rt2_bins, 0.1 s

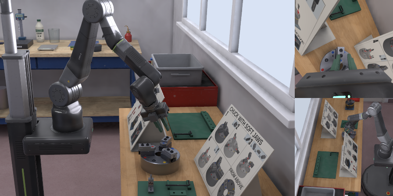R 505 -211 154, 45 17 -88, 85 -38 36, 22. Base. Camera 333 -1647 805, 6 94 -33, 100 -6 1

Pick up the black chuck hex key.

0 137 136 129 117 141 162 204 128 128 128
